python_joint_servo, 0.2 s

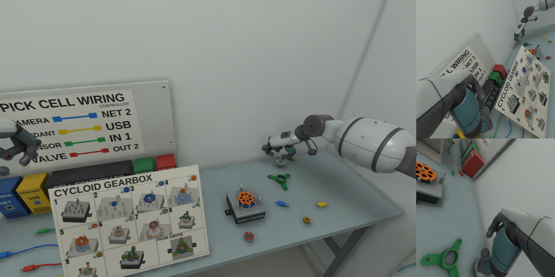R joints 32 74 -29 86 89 -44 -47, 660 -636 965, 20 -23 -95, 77 63 1, 17, tips 24 32 133, 26 83 135, 8 55 93. L joints 109 63 -90 111 97 -59 -2, 643 217 1228, 0 0 -100, -65 76 0, 8, tips 24 -38 133, 26 -79 136, 9 -54 93. Torso joints 554. Base. Camera 128 -38 1553, 75 -35 -56, -42 -91 0
right.servo_j([0.560, 1.296, -0.499, 1.505, 1.545, -0.765, -0.828])
right.gripper.move(0.017)
right.move_thumb(0.024, 0.032, 0.133)
right.move_index(0.026, 0.083, 0.135)
right.move_middle(0.008, 0.055, 0.093)
left.servo_j([1.898, 1.098, -1.573, 1.929, 1.701, -1.023, -0.034])
left.gripper.move(0.008)
left.move_thumb(0.024, -0.038, 0.133)
left.move_index(0.026, -0.079, 0.136)
left.move_middle(0.009, -0.054, 0.093)
torso.move(0.554)
base.move(0.000, 0.000, 0.000)

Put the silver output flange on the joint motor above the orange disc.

right.servo_j([0.630, 1.211, -0.458, 1.307, 1.718, -0.912, -1.306])
right.gripper.move(0.016)
right.move_thumb(0.024, 0.031, 0.133)
right.move_index(0.026, 0.082, 0.135)
right.move_middle(0.009, 0.055, 0.093)
left.servo_j([1.897, 1.098, -1.573, 1.928, 1.702, -1.023, -0.034])
left.move_index(0.026, -0.078, 0.136)
left.move_middle(0.009, -0.055, 0.092)
